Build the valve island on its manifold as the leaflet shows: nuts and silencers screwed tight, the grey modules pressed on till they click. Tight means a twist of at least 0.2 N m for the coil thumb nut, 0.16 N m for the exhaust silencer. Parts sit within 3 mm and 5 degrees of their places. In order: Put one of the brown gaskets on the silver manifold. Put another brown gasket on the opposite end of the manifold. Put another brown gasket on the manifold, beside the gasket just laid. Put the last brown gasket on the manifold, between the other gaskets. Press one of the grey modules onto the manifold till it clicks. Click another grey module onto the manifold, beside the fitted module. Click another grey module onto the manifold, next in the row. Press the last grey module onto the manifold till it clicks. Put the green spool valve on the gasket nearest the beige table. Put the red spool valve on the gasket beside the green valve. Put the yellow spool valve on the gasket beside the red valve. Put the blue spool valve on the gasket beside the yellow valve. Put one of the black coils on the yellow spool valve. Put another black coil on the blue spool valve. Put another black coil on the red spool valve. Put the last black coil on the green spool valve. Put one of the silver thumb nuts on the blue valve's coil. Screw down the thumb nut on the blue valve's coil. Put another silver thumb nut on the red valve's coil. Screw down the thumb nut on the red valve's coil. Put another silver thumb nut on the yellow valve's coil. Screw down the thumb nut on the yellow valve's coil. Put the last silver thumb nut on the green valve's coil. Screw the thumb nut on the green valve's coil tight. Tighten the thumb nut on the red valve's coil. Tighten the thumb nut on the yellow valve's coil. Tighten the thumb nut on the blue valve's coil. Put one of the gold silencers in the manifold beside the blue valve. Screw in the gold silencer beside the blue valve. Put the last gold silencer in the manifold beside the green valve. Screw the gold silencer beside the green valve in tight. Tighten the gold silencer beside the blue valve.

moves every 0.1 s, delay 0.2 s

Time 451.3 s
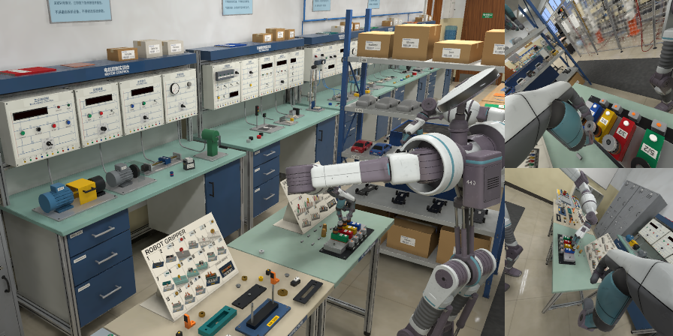C520 R713696881500600500407500463022t524529633i525588635m509554592e824644826 L612762801500600501409500458007t514462653i529425655m509445587e543671697

Lt503481498i500518495
Li497517495
Lt496500500i502501500
Lt495502500i504498500
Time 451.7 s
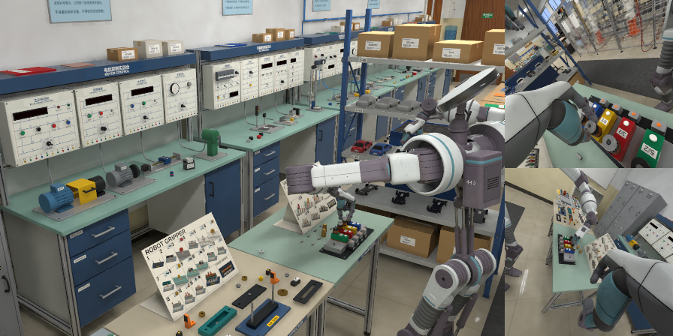C520 R713695881500600500407500463022t524529633i525588635m509554592e824644826 L612761801500600501409500458000t507456653i538431655m509445587e543671697

Lt497504500i502496500
Lt504507500i497493500
Lt511509500i489491500
Lt515509500i485492500
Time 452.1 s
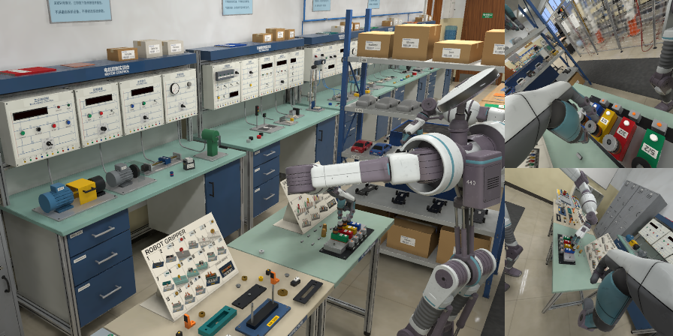C520 R713696881500600500407500463022t524529633i525588635m509554592e824644826 L612762802500600501409500458002t503459653i541428655m509445587e543671697

Lt513505499i488497499
Lt508497499i494505499
Lt504488497i499513497
Lt502483497i501516496
